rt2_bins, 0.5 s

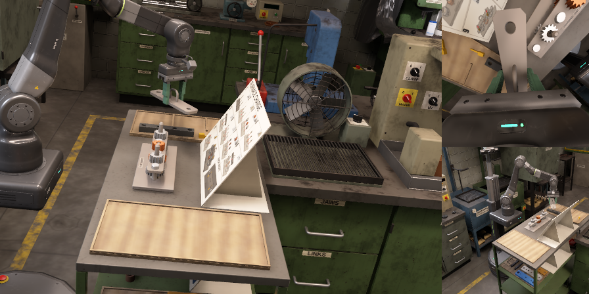R 511 201 165, 0 0 -100, -78 -63 0, 50. Base. Camera 540 -1416 737, 9 91 -41, 99 -3 13

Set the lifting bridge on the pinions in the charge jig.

0 119 62 131 128 128 70 161 128 128 128
